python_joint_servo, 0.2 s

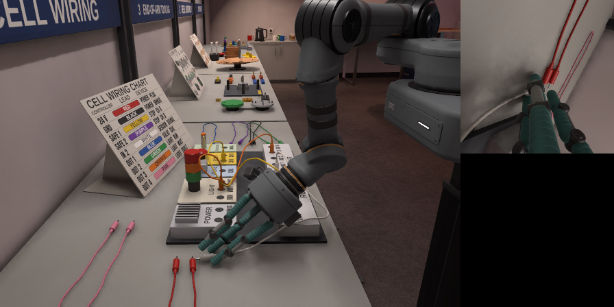R joints 77 -118 81 112 45 -74 -122, 521 76 23, 75 17 -63, 12 91 39, 28. Torso joints 856. Base. Camera 474 678 475, 1 -93 -37, -100 0 -2
arm.servo_j([1.346, -2.063, 1.410, 1.962, 0.781, -1.283, -2.136])
arm.gripper.move(0.028)
torso.move(0.856)
base.move(0.000, 0.000, 0.000)

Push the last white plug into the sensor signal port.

arm.servo_j([1.342, -2.051, 1.415, 1.959, 0.763, -1.278, -2.139])
arm.gripper.move(0.018)
